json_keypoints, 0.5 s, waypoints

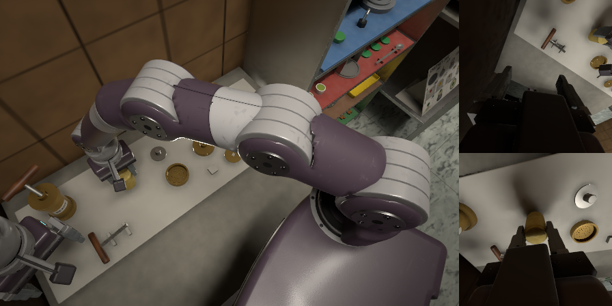R 556 -94 75, 0 0 -100, -36 -93 0, 44. L 459 132 262, 0 0 -100, 0 -100 0, 94. Base. Camera 185 44 822, 19 -42 -89, -86 -50 5
{"right": {"points": [556.4, -93.6, 195.2, 567.7, -64.1, 75.0, 544.3, -124.0, 75.3]}, "left": {"points": [459.1, 132.1, 381.7, 458.8, 75.0, 261.8, 458.8, 189.0, 261.7]}, "base": [0.0, 0.0, 0.000]}

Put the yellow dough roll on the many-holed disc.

{"right": {"points": [496.4, -147.2, 245.1, 492.2, -116.9, 125.1, 501.2, -177.9, 125.2]}, "left": {"points": [458.4, 132.2, 382.1, 458.3, 75.2, 262.1, 458.3, 189.2, 262.1]}, "base": [0.1, 0.0, 0.000]}
